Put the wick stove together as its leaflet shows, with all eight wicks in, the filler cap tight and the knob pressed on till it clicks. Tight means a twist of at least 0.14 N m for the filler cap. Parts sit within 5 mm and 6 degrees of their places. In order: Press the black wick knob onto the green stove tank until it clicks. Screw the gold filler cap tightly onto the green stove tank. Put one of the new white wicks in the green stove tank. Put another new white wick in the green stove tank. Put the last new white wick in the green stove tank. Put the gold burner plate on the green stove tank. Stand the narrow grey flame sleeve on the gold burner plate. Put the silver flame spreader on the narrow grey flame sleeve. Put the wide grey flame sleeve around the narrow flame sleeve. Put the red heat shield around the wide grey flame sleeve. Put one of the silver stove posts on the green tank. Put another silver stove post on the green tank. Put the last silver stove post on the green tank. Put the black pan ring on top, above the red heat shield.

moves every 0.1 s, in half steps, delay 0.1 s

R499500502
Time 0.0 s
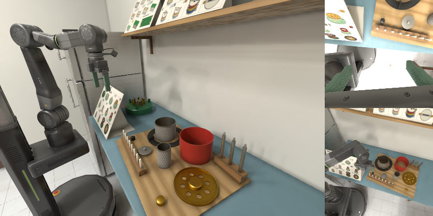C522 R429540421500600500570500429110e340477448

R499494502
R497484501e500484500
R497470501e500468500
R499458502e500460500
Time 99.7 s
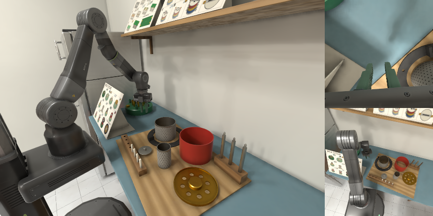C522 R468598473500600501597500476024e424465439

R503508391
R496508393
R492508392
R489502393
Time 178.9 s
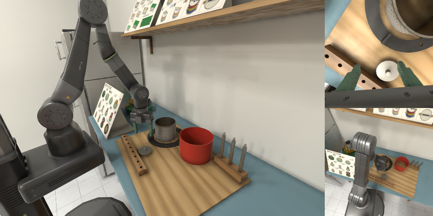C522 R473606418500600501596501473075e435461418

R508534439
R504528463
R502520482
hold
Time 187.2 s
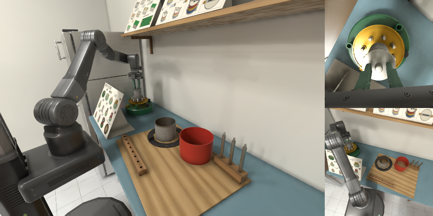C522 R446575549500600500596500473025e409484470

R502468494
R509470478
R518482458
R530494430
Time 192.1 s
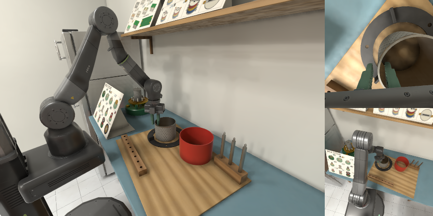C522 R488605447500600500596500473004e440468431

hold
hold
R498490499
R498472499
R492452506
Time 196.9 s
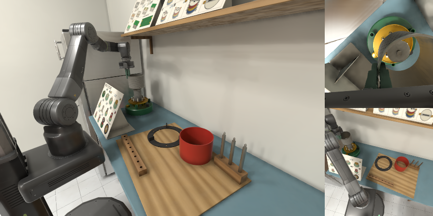C522 R430554549500600500600500499004e400476464

R501560498
R499558497501502498500
R499548496
R499538496
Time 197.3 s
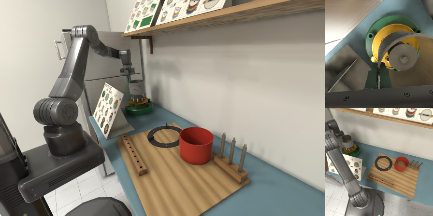C522 R430569549500600500600500498004e401479467

R501526496
R501520498
R501520498
R499526496
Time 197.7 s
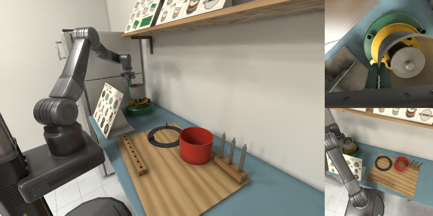C522 R431575549500600500600500498004e401481469

R499524496
R499518496
R501514498
R501512498
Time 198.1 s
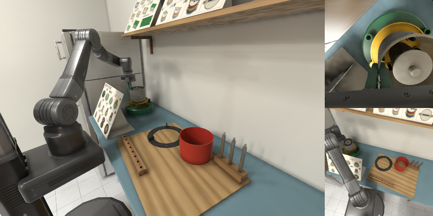C522 R430581549500600500600500498004e401482470

R501506498
hold
hold
R501500496500500500514
R501500496500500500508
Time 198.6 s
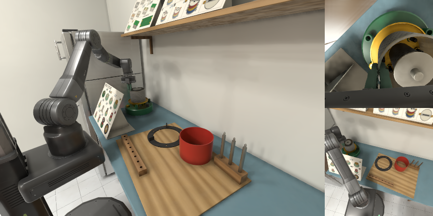C522 R430582549500600500600500498004e401483471

hold
R499498497
hold
hold
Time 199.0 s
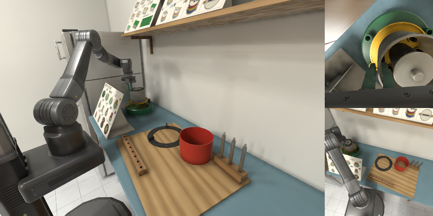C522 R430582549500600500600500498012e401483471

R501488498
R501470498
R501458496
R503454492
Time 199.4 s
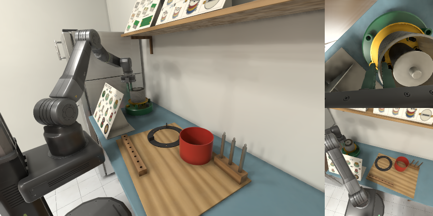C522 R431578549500600500600500498012e401481469

R511460478
R525470456
R539478433
R549484415500502500500
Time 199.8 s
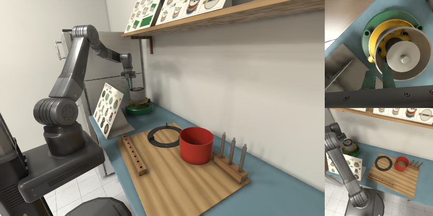C522 R434571543500600500600500498012e403475462

R554488408500504500500
R556492407500504500500
R556496407500504500500
R556498407500506500500
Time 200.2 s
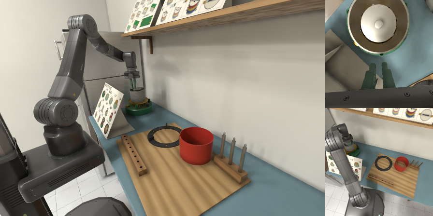C522 R446569523500600500600500496012e408466450

R558502408498506499500
R558506408498504499500
R558510410500504500500
R559512412500506500500
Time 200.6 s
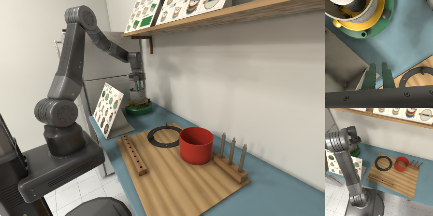C522 R459570504500600500600500492012e413462440

R559516412498506499500
R559520412499506497500
R558518410501506498500
R556516409500506500500
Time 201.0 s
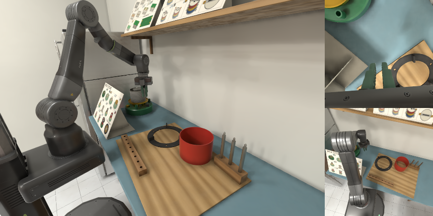C522 R472575485500600500599500487012e419460433

R554514408498506499500
R553514410498506499500
R553514410500506500500
R554514408500506500500
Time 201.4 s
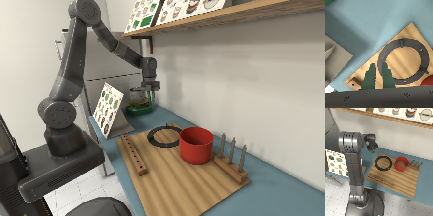C522 R483578467500600500599500483012e424460428

R552514408499506497500
R552514408499504497500
R554514408498504499500
R554514408500506500500
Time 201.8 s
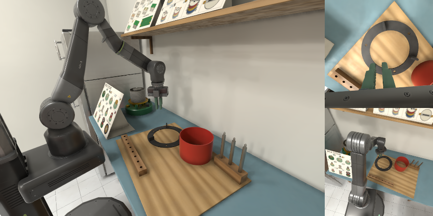C522 R497581445500600500598500479012e433461420

R553516410500506500500
R553516410498504499500
R553518410499504497500
R551520411499504497500
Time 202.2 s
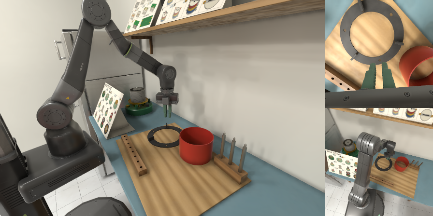C522 R509585425500600500597500475012e443465413

R546520418498504499500
R540520431500504500500
R530520449
R516518470
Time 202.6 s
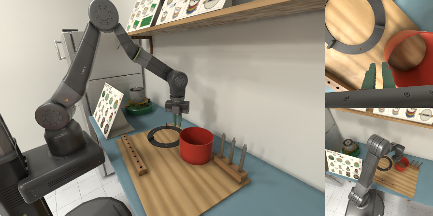C522 R519590408500600501596501472012e452469407

R505512485
hold
hold
hold
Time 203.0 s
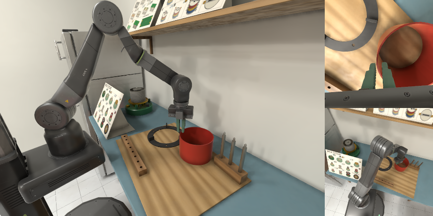C522 R521593405500600500596500472012e454470406

R498498499
hold
R497498501
R495498503
R495498503
hold
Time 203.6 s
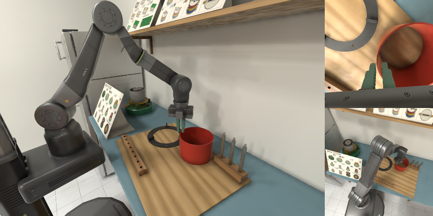C522 R521593405500600500596500472012e454470406

hold
R496512501500500500508
R494526500
R496536501
R497536501
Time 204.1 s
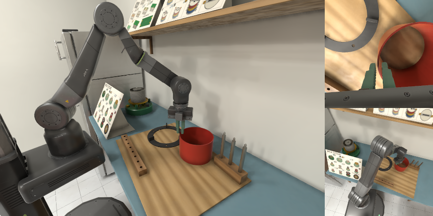C522 R521596406500600500596500472012e455472407

R498532499
R496526499
R496514499
hold
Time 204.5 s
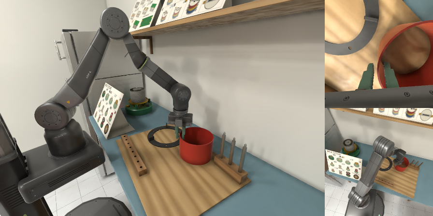C522 R521603405500600500596500472020e459475408

hold
R497498501
hold
hold
R498498499500500500480
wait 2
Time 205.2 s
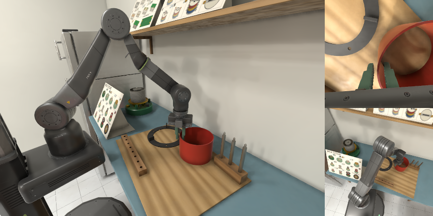C522 R521604406500600500596500472020e459476408

hold
hold
hold
R496488501
R493470502
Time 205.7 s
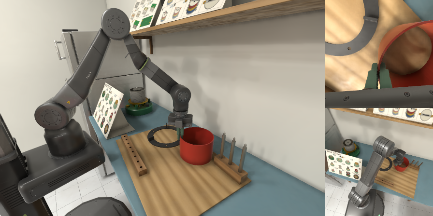C522 R521604405500600500596500472004e459475408

R484452516
R467436535499500497500
R449434551
R440438560
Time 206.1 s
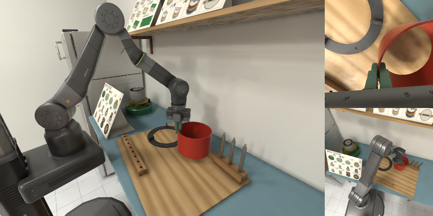C522 R516593411500600500596500472004e448467410

R435446567
R434450571
R432452570
R432454570
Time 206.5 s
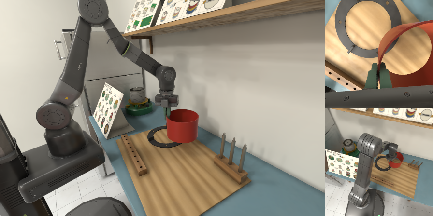C522 R502582426500600500596500472004e433459413

R434456573
R434456573
R434456573
R435458575
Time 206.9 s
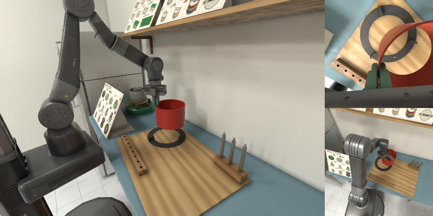C522 R489574439500600500596500472004e423455415

R437460576
R437460576
R438458578
R439458581
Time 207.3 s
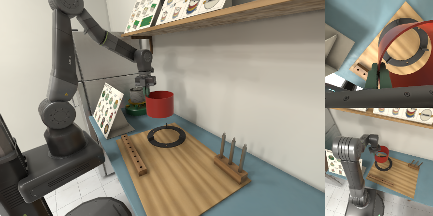C522 R473564458500600499596500472004e410452416

R441460582
R440462579
R438462578
R433464575
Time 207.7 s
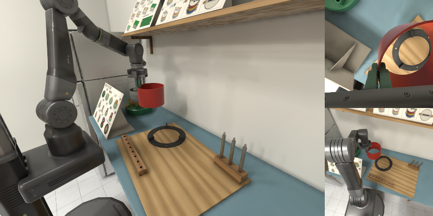C522 R460556476500600499596500472004e404451418

R425466568
R420470564
R420474564
R421478566
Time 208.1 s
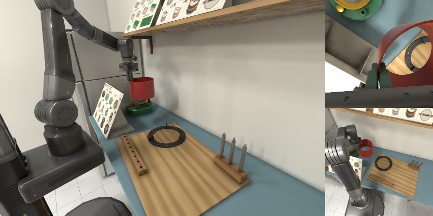C522 R444549491500600500596500472004e398451420

R427482575
R437486582
R451492591
R467496599
